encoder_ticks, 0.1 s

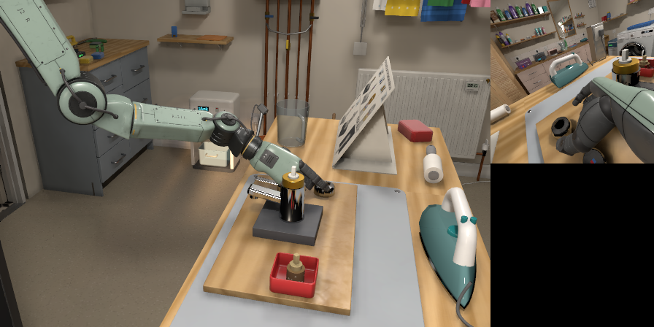R joints -16 16 61 -59 -38 138, 760 93 69, 73 30 -62, 38 -92 0, 55, tips 20 6 149, 20 107 150, 8 52 89, -14 49 80. Torso joints 841. Base. Camera 521 -963 607, 6 91 -42, 100 -6 0
1862,2233,2739,1381,1612,3614,55,20,6,149,20,107,150,8,52,89,-14,49,80,841,0,0,2048

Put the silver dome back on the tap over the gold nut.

1862,2243,2718,1369,1617,3629,54,20,8,149,20,105,150,8,52,90,-14,49,80,841,0,0,2048
